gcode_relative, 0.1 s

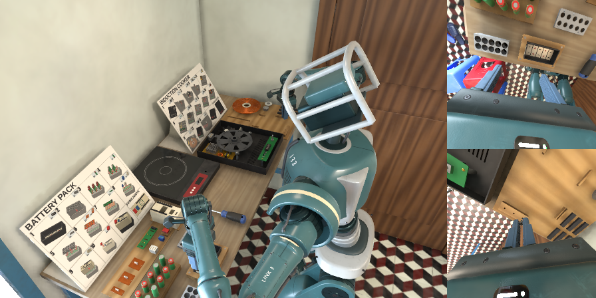R 315 -594 890, 0 0 -100, 71 -70 0, 8. L 312 313 970, 0 -1 -100, 1 -100 1, 80. Base. Camera -23 805 1856, 34 -69 -64, -91 -41 -4

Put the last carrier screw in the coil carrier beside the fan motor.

T1 G91 G1 X16.1 Y13.1 Z0.9 A0.0 B0.0 C4.0 S0.0
